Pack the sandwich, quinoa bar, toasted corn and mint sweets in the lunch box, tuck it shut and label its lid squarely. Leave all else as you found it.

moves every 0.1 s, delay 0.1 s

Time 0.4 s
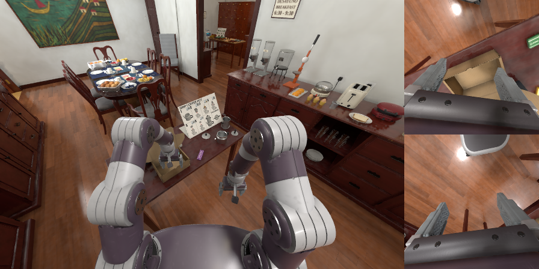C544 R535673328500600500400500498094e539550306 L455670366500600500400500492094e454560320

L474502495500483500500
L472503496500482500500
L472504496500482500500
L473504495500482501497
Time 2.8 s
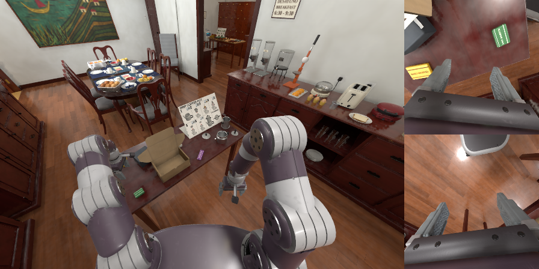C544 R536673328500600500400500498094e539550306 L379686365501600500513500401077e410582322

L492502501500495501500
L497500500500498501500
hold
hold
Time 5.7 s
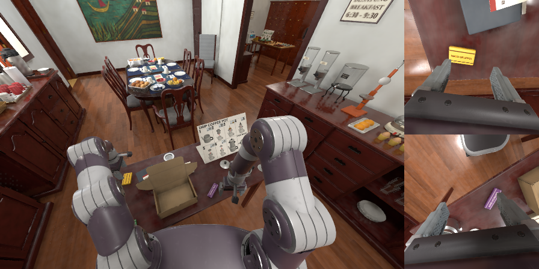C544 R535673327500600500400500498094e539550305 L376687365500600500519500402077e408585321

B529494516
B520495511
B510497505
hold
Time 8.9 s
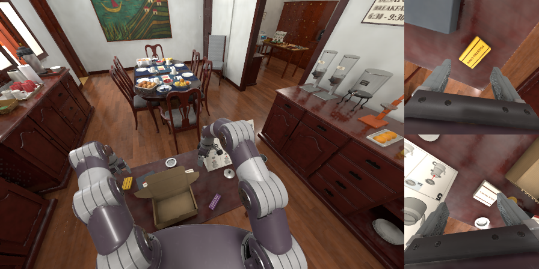C544 R500671379490600502460498408094e524570327 L373694364500600500419500442077e405591322

R481518499501481502500 L499502498500519501500
R481520496502481501500 L500502498500518501500
R482521494501482501500 L500503498500516500500
R482521493501482502500 L500503498500514500500
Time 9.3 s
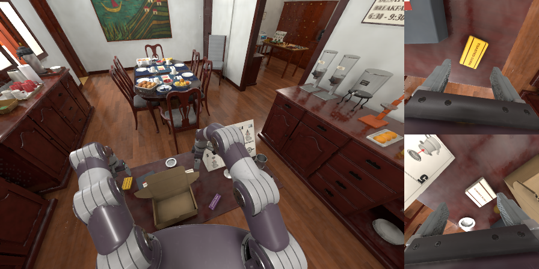C544 R492679380489599500488498401094e519578330 L373695363500600500406500467077e405592322

R482522493501482502500 L500501498500511500500
R482522493501482501500 L500500498500507500500
R482520494501483501500 L500499499500503500500
R484518495501485502500
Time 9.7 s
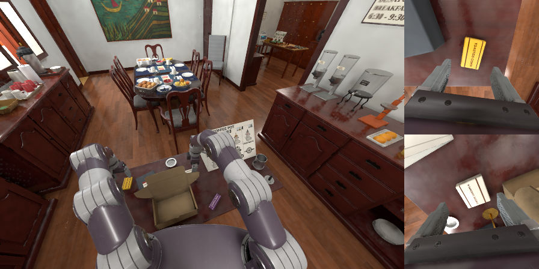C544 R483689377488599497516499401094e514587331 L372697363500600500401500483077e405593322

R488514496501489501500
R492510496501492501500
hold
R500500499
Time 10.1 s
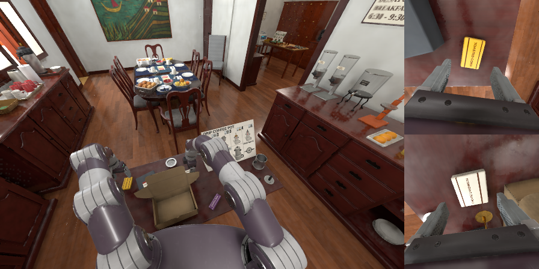C544 R477696376487599495533500406094e510594331 L372697363500600500401500484077e405593322

R501499500500500500500
hold
R501499499
hold
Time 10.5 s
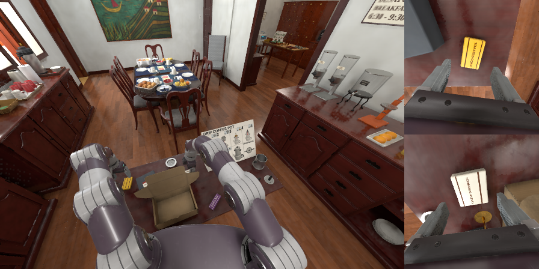C544 R477696376487599495534500406094e510594331 L372697363500600500401500484077e405593322

hold
R502498498
hold
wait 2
R500507499
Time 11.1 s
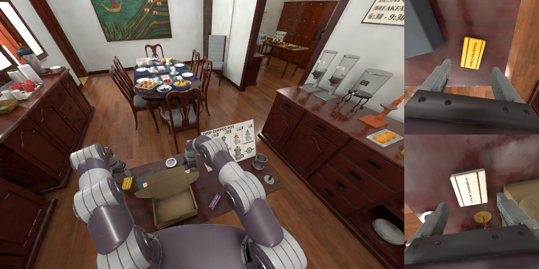C544 R477696376487599495534500406094e510594331 L372697363500600500401500484077e405593322

R499516499
R498526499
R497532500
R497532499
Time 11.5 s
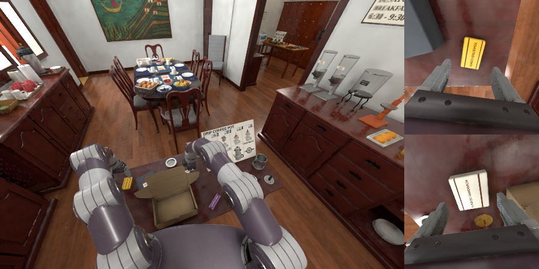C544 R477703376487599495534500406094e509600332 L372697363500600500401500484077e405593322

R497529498
R498522498
R500515498
R501507498
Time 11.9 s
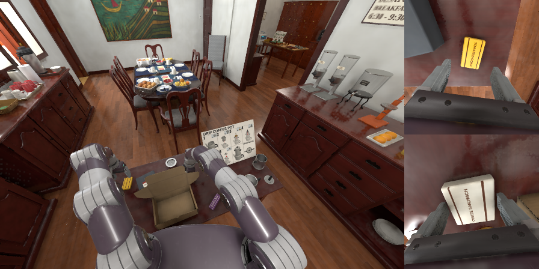C544 R475715375487599495534499406094e508612333 L372697363500600500401500484077e405593322

hold
hold
R501499499500500500484
hold
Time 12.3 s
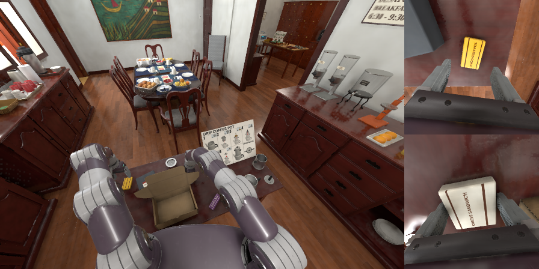C544 R475717375487599495534500406094e508613333 L372697363500600500401500484077e405593322

hold
hold
R501497499500500500492
R501490498
R501481498
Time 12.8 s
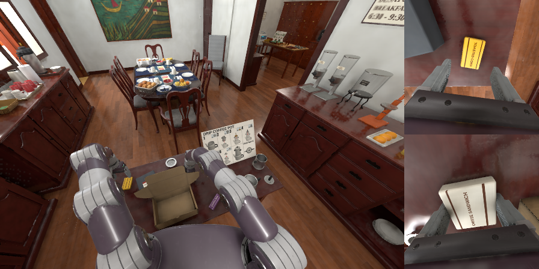C544 R475717375487599495534500406085e508613333 L372697363500600500401500484077e405593322

R500471499
R500465499
R500469499
R500478500
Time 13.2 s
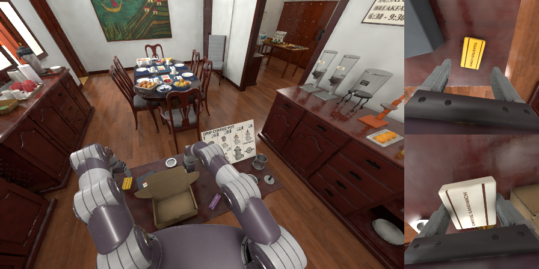C544 R475705375487599496534500406085e508603332 L372697363500600500401500484077e405593322

R501488500
hold
R501498499
hold
R501496499501501501500
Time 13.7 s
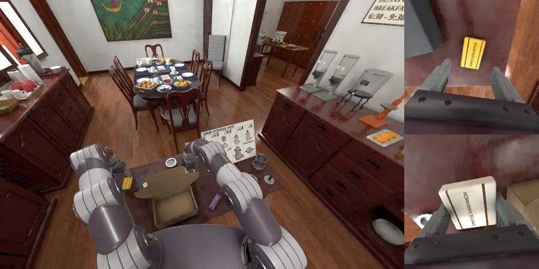C544 R475701375487599495534500406085e509599331 L372697363500600500401500484077e405593322

R503487498501504501500
R505474498501507501500
R507460498501510501500
R509449498501512502500
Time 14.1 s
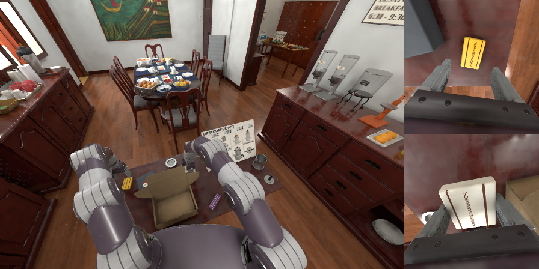C544 R476696375486599497529502404085e510593330 L372697363500600500401500484077e405593322

R509444498501514502500
R508443498501514502500
R508443497501514502500
R509443496502515502500
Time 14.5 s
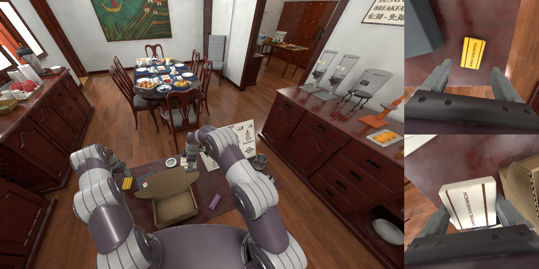C544 R479673375483598503509505401085e515573324 L372697363500600500401500484077e405593322

R510444493502517502500
R510445489502518503500
R511450483501518502500
R512457477500518502500
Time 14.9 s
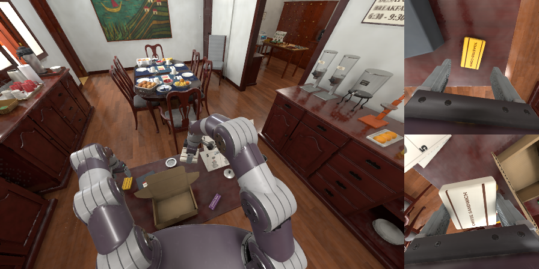C544 R483650372480597512484508402085e521556313 L372697363500600500401500484077e405593322

R514467466498517501500
R515478455496516500500
R514493448495516499500
R511507447495516499500
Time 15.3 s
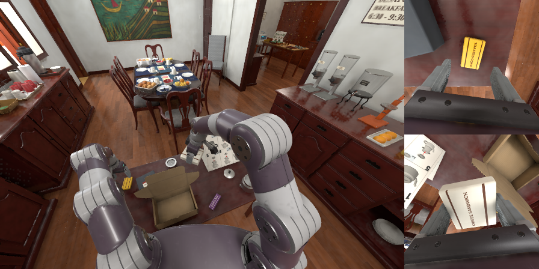C544 R488636358482597515460507409085e528544297 L372697363500600500401500484077e405593322

R504522453495517499500 L501499499
R496532460495518500500
R489539470496518500500
R485543477498518500500
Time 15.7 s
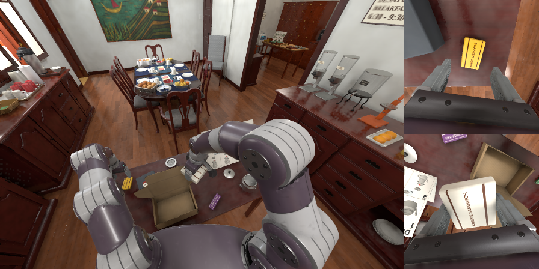C544 R490642341486598513440503420085e528541290 L372697364500600500401500484077e404593323

R481546483499517500500
R478547487499516500500
R476548490499516501500
R475548493499516501500e462534517
